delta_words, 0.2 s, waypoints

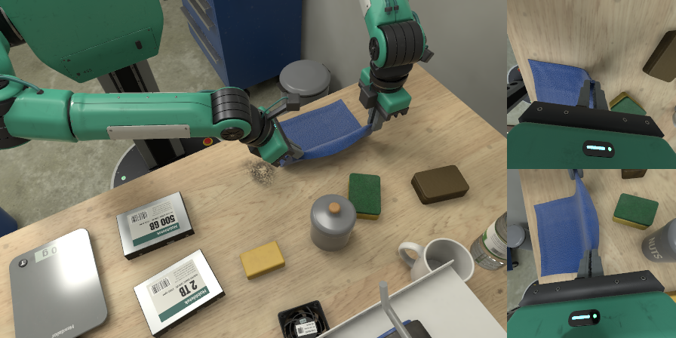R 36 633 466, 56 81 18, 32 -1 -95, 3. L 216 635 535, 1 100 1, 34 1 -94, 8. Camera 1614, -7 83 56, 100 9 0

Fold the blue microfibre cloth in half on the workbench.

R left 5 up 7 away 13 ccw 10 close 1 L left 9 up 8 away 24 cw 2 close 1
